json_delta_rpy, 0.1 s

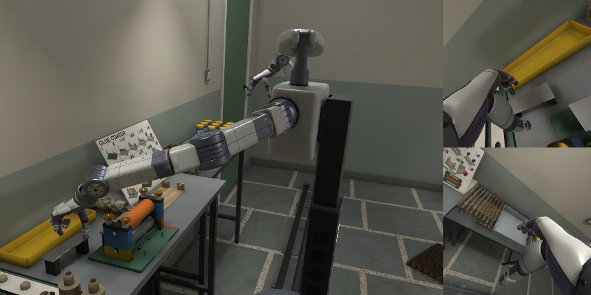R 340 -422 395, 0 0 -100, 100 0 0, 96, tips 15 -12 123, 21 106 124, 4 106 125, -13 107 122, -28 104 102. L 549 695 107, 5 1 -100, -99 -14 -5, 72, tips 13 -1 124, 21 -97 125, 4 -78 125, -10 -40 66, -21 -39 59. Base. Camera -241 1412 701, 37 -88 -30, -91 -40 4

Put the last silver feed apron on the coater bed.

{"left": {"position": {"x": -0.7, "y": 2.7, "z": -3.5}, "grip": 0.74}}
